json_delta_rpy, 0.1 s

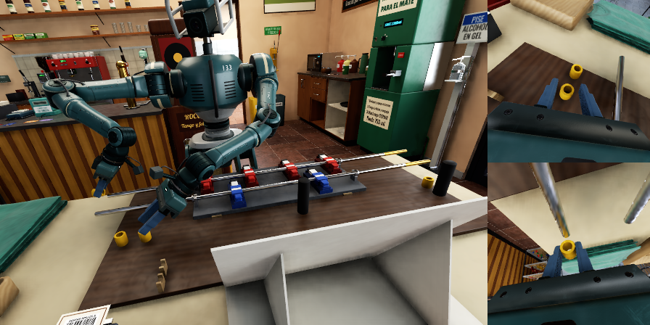R 352 -421 75, 0 -57 -82, 100 0 0, 26. L 552 -240 63, 21 -79 -58, -97 -26 0, 41. Base. Camera 1057 -37 438, -90 13 -43, 17 98 -7

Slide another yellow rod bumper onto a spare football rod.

{"right": {"position": {"x": 0.6, "y": 0.8, "z": -3.1}, "grip": 0.00}, "left": {"position": {"x": 0.3, "y": -0.5, "z": -2.6}}}
